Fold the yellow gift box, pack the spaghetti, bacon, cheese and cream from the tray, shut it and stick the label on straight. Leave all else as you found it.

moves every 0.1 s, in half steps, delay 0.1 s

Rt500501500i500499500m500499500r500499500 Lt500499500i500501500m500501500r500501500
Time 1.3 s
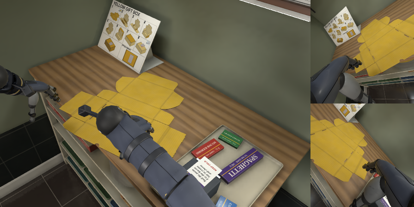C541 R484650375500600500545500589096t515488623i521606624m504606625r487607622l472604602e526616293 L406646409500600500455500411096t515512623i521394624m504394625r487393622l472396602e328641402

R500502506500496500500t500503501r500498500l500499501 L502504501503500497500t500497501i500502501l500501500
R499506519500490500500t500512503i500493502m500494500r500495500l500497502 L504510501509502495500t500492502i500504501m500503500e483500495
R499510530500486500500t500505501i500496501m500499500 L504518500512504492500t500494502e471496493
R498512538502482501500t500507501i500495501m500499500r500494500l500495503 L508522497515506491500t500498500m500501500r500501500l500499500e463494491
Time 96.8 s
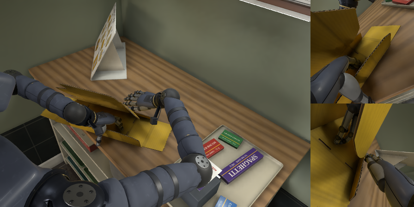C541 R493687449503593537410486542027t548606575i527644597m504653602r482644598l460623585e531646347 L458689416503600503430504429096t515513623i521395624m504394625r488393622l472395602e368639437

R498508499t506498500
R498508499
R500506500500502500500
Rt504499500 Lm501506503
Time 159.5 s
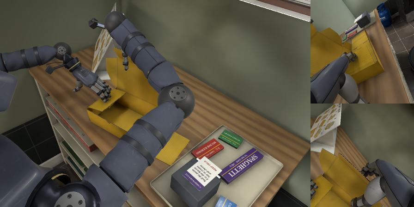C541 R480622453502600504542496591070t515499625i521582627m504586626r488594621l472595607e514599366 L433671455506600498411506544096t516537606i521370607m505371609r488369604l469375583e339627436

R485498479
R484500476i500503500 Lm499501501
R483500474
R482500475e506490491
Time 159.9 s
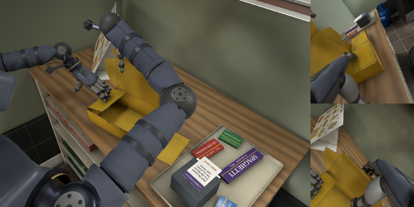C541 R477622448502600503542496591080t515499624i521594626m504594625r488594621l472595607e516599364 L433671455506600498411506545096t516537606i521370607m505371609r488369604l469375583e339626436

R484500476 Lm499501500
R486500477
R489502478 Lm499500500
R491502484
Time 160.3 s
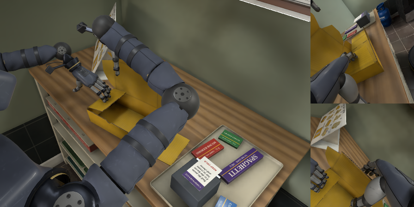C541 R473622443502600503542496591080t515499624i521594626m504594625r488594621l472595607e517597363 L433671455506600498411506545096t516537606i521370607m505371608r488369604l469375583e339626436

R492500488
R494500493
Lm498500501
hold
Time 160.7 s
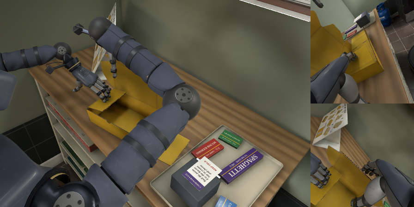C541 R471622440502600503542496591080t515499624i521594626m504594625r488594621l472595607e517597362 L433671455505600498411506545096t516537606i521370607m505370608r488369604l469375583e339626436

hold
L509500499500502504500t499495505i500505505m500506505r500505505l502504505
L518498499502504505500t499491508i500509508m500510508r500509508l502508509
L524498494502504505500t500488509i500513510m500513510r500513510l502511511
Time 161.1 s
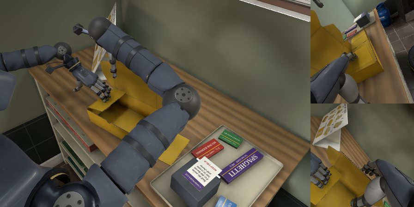C541 R471622440502600503542496591080t515499624i521594626m504594625r488594621l472595607e517597362 L433671455505600498411505545096t515536607i521371608m504371610r488370605l470376584e340626436

L526500489502504505500t500490507i500514510m499512509r500513509l501511510
L527502487503504508500t500493504i500514508m499512508r500513508l501511509
L527502487505504509500t500495502i500513507m500512506r500512507l500510508
L527502487505504509500t500496502i500513505m500512504r500512504l500510506e534484507
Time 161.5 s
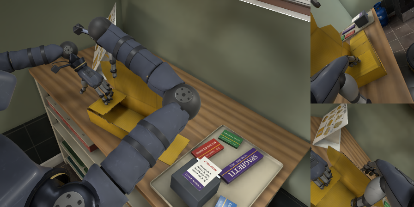C541 R471622440502600503542496591080t515499624i521594626m504594625r488594621l472595607e517597362 L438670453501600500412501548096t515523617i521388621m504386621r488386617l472389598e346625437

L527504487504504510500t500495503i500511503m500511502r500512502l500510506
L524508488504506510500t500493504i500509501m500510501r500512500
L522512489505506509500t500493504i500511500m500513501r500512500
L517514490505504509500t500489504i500510500m500513501r500512500l501506503
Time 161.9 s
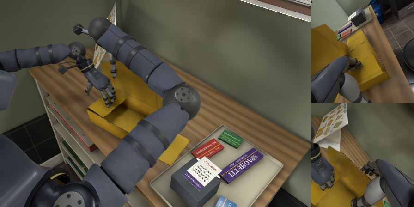C541 R471622440502600503542496591080t515499624i521594626m504594625r488594621l472595607e517597362 L444671450495600503414494551096t515516621i521403626m504402625r488402622l472401605e353623438

L515516491505504509500t500489502i500511499m500512500r500512500l501510503
L509518495507504509500t500490501i500511500m500512500r500512500l500510503
L503520499505504509500t500488500i500511500m500512500r500512500l500510501
L499520502505506509500t500488500i500507500m500510500r500505500l500513500
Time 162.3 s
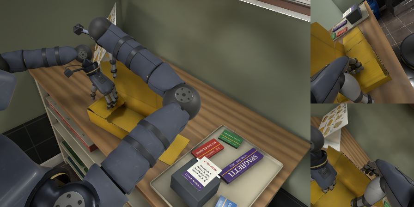C541 R471622440502600503542496591080t515499624i521594626m504594625r488594621l472595607e517597362 L447674449489599507416487553072t515504624i521417625m504417625r488417621l473412609e358622439

L497520503505506509500t500488500i500505500m500505500r500505500l500511500
R500500500 L497518503505502509500t500488500i500505500m500505500r500505500l500505500
L497518503505500509500t500488500i500505500m501501500l500504500
L497512501t500488500i500504500m500499500r500503500
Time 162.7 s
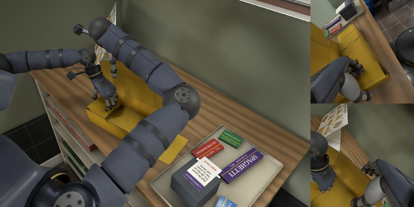C541 R471622440502600503542496591080t515499624i521594626m504594625r488594621l472595607e517597362 L446678449483598512419480555048t515489624i521425625m504426625r488426622l473424609e361622439

Lt501494499i500503499m500501500r500504500l500505500
Li500503499
Lt501492499i500506499m500506500r500505500l500505500
Lt501491499m500506499
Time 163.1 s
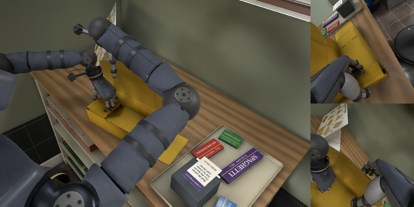C541 R471622440502600503542496591080t515499624i521594626m504594625r488594621l472595607e517597362 L446679450481597513420477555041t515484624i521429625m504426625r488431622l473429609e362622439

Lt501489499i500505500m500506499r500503500
Lt501487498i500505499m500505499r500503500l500502500
Lt501486498i500506499m500505499l500502500
Lt501486498i499507499m500506499r500503500l500503500
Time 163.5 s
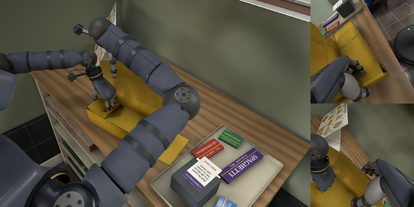C541 R471622440502600503542496591080t515499624i521594626m504594625r488594621l472595607e517597362 L446679450481597513420477555034t515481624i521433625m504431625r488435622l473433609e362622439

Lt500487498i499508499m501506499l500503500
L497504501502500501500t500486497i499508498m501506499r500503500l500503500
L494510504501500503500t501485497i500509498m500506499r500503500l500503500
L493514508501500503500t501485497i500509498m500506499r500504500l500503500
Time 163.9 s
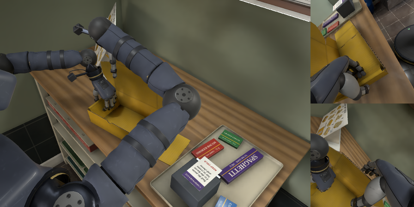C541 R471622440502600503542496591080t515499624i521594626m504594625r488594621l472595607e517597362 L446679450481597513420477555022t515474623i520437625m504436624r488438622l473436609e362622439

L493514508t501486497i500509498m500506499l500503500
L487518510t501484495i500510497r500503499l500503500
L487520510t501481495i500511497m500507499r500503499
L487520510t501480494m500507498
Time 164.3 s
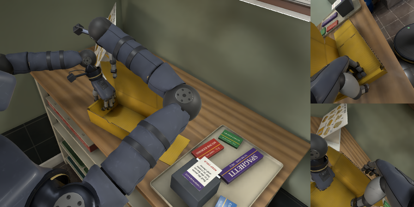C541 R472622439502600503542496591080t515499624i521594626m504594625r488594621l472595607e517597362 L445680451481597514420477555018t515472623i521440624m504439624r488441622l473440609e361623439

L487520510t502478493
L488522508t502477492i499511496m500506498r500503499
L491524507t503476492
Lt503475491i499512496e502500501
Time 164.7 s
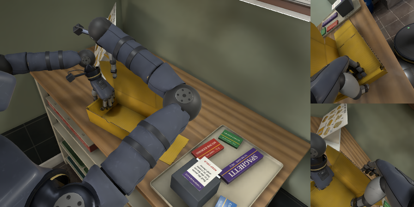C541 R472622439502600503542496591080t515499624i521594626m504594625r488594621l472595607e517597362 L444680451482597514420477555017t515473624i521441624m504439624r488442621l473441609e360623439

L491526507t503474491
L491528507t503473490i500513495m501507498
Lt503472490
L491528507t503471489i499514495
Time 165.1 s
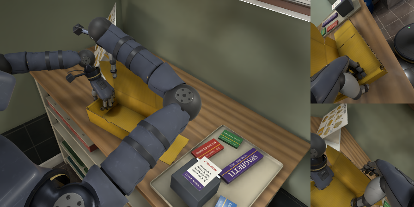C541 R471622439502600503542496591080t515499624i521594626m504594625r488594621l472595607e517597362 L444680451482597514420477555017t515473624i522442624m505440624r488442621l473441609e360622439

Lt503469488r500503499
Ri500499499
Lt504468487i499515494m500508497
Lt504467486i500516494r501504499
Ri500499500 L491524507
Ri500500501 L491520507
L491514505
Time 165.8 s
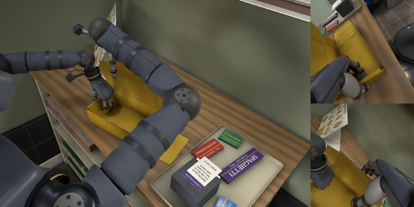C541 R471622439502600503542496591080t515499624i521594625m504594625r488594621l472595607e517597362 L444680451482597514420477555016t515472623i522442624m504440624r488442621l473441609e360623439

L491508505
L492504503
L495502502
L497500501
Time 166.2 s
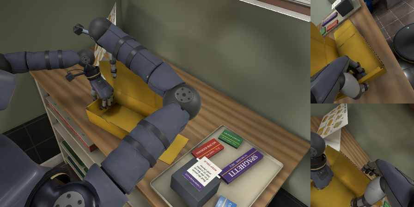C541 R471622440502600503542496591080t515499624i521594625m504594625r488594621l472595607e517597362 L443680452481597513420477555011t516469623i522443624m504442624r488443621l473441609e360622439

Lt503469486i498518492m500509497r500504499l499504500
Lt503473488i498519492m500509497l499505500
hold
hold
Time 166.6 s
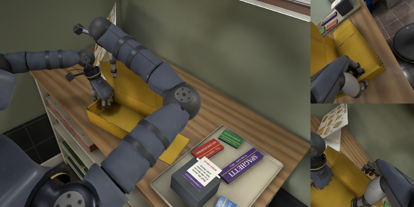C541 R471622440502600503542496591080t515499624i521594625m504594625r488594621l472595607e517597362 L443680452480597513420476555004t515464622i519445624m504445623r488445621l472445609e360622439

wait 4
L501498498
hold
hold
L500500500t504471487i503519491m501507497r500503499
L500504500
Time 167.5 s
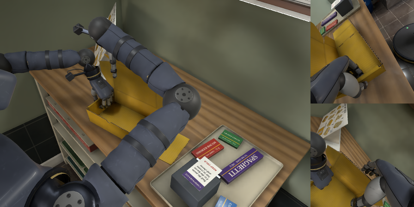C541 R471622440502600503542496591080t515499624i521594625m504594625r488594621l472595607e517597362 L443680452480597514420476555004t515465622i517446624m504445623r488445621l472446609e360622439

L500506500
L500508500
L500510500t503471487i501518492r501504499
L500512500
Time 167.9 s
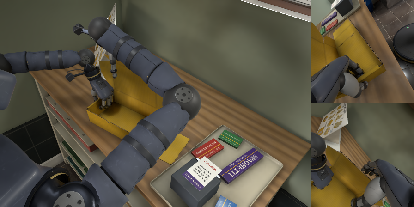C541 R471622440502600503542496591080t515499624i521594625m504594625r488594621l472595607e517597362 L443680452481597514420476555004t515465622i519446624m505445624r487446621l472446609e360622439

L500514500
L502516501t503470486i503518491
L502518501
hold
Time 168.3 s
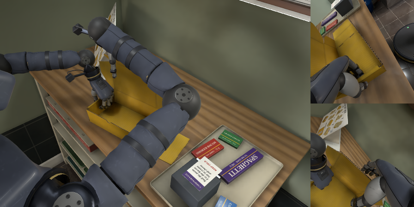C541 R471622439502600503542496591080t515499624i521594625m504594625r488594621l472595607e517597362 L443680452481597514420476555004t515466623i519447624m505446623r488447621l472446609e360623439

L500518500i500515493m500505498
hold
Li498513494
Li496511495
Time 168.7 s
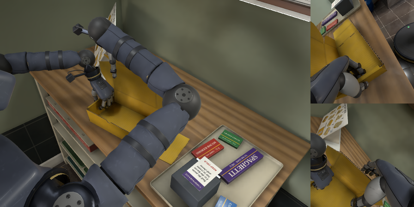C541 R471622439502600503542496591080t515499624i521594625m504594625r488594621l472595607e517597362 L444681452481597514420476554004t516466623i524448624m504447623r488447621l472446609e360623439

L498520499
L498524499i499515493
L500526500t504469485m500506497
L500528500
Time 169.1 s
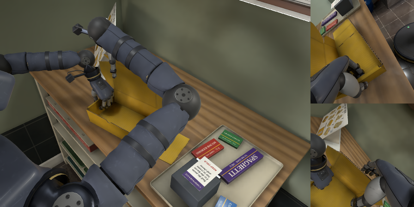C541 R471621439502600503542496591080t515499624i521594625m504594625r488594621l472595607e517597362 L443681451481597514420476555004t515466623i519447624m504447623r488447621l472446609e360623439

L499530502
L499532502
L499534502
L499536504
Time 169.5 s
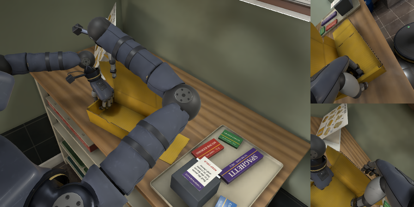C541 R471621439502600503542496591080t515499624i521594625m504594625r488594621l472595607e517597362 L443682451481597514420476555004t515468623i519449623m504448622r488448620l472446609e360623439

hold
hold
hold
R506498511
R510490517500498500500
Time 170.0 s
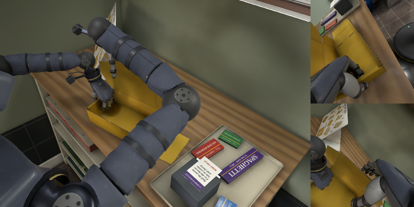C541 R471621439502600503542496591080t515499624i521594625m504594625r488594621l472595607e517597362 L444682451481597514420476555004t515468623i519449622m504449622r488449620l472446609e360624439

R514486523502496501500
R519484527502494501500
R522484526502492501500
R524482520502492501500i500501500r500501500l500501500
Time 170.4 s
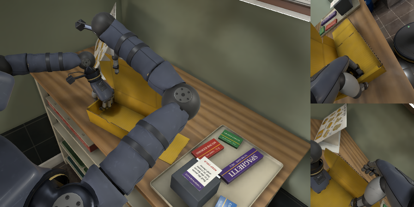C541 R474618442502600504539495592080t515499624i521594626m504594625r488594621l472595607e517596362 L444682451481597515420476555004t515468623i519449622m504449622r488449620l472446609e360624439

R530482512502490501500
R536480506502484501500t500498500i500502500m500502500r500503500l500502499
R550478499501478498500r500502500
R563478493503474499500t500496500i500503500m500504500r500503500l500504498
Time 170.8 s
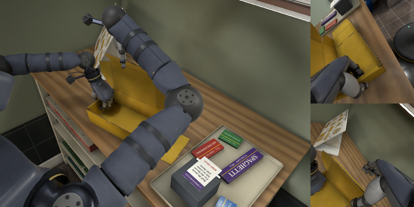C541 R479613444501600506531494595081t515499624i521595626m504595625r488596622l472595607e519597360 L444682451481597514420476555004t515468623i519449622m504449622r488449620l472446609e360624439

R572480486502472501500
R576482483502470501500t500497500i500503500m500504500r500504500l500505498
R573486480502470501500i500502500e537514452
R570494476502470501500t500497500i500503500m500503500r500503500l500504498
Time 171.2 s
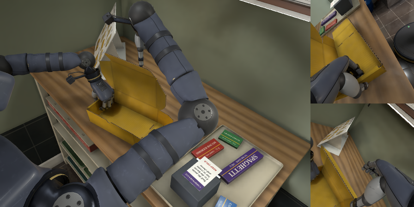C541 R494608440500600508510492599089t515495624i521599625m504599625r488599622l473597606e528600352 L444682451481597514420476555004t515468623i519449622m504449622r488449620l472446609e360624439

R569502474503470499500l500502499
R569510474500472500500t501497499i500502499m500503500r500503500l500502499
R571518473500472500500i500501500r500502500
R572524471502472501500t500497499i500503499m500503500r500503500l500502499
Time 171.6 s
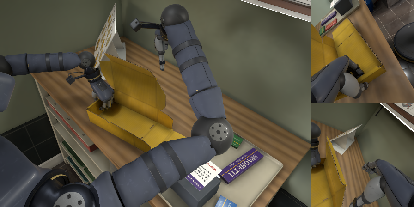C541 R508607433499600510488490599095t515492624i521602625m504602625r488602622l472601604e535605342 L444682451481597514420476555004t515468623i519449622m504449622r488449620l472446609e360624439

R570530470502472501500
R568534471500472500500m500502500r500502500l500502499
R564538474500472500500t500499500i500503499e514524471
R564542476499472502500m500502500r500501500e512522475 Le501504503
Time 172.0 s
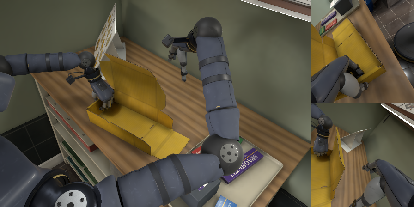C541 R523613426496599511467489594096t515489623i521601626m504605625r488605622l472603603e539612334 L444682451481597515420476555004t515468623i519450622m504449622r488449620l472446609e360624439

R560544479499474502500m500501500r500501500e509522484
R554546483502476501500i500503499e507522488
R545554486500476500500e504522489
R541560489500476500500
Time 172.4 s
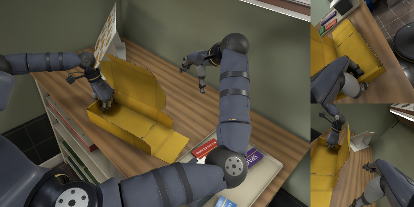C541 R535621420493599511449487585096t515488623i521604625m504606625r488607622l472604602e542617330 L444682451481597515420476555004t515468623i519450622m504449622r488449620l472446609e360623439

R541570490500476500500
R542576491500478500500
R542582493499478502500
R538584498499480502500
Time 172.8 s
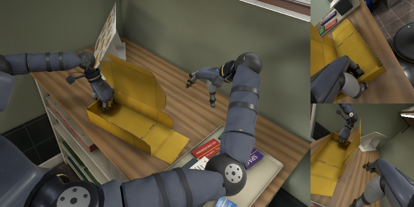C541 R544636416491599510435487575096t515488623i521606624m504606625r488607622l472604602e542623329 L444682451481597514420476555004t515468623i519450622m504449622r488449620l472446609e360623439

R530584501500482500500
R525578502500484500500
R521566502500486500500
R516552502498490499500
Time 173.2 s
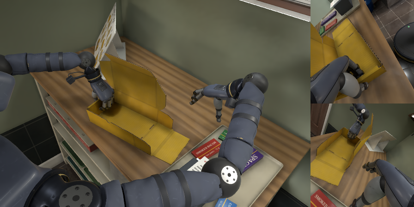C541 R550653414489599510425485564096t515488623i521606624m504606625r488607622l472604602e541629331 L444682451481597514420476555004t515468623i519450622m504449622r488449620l472446609e360623439

R512530503
R505512504
R500502504500500500500
hold
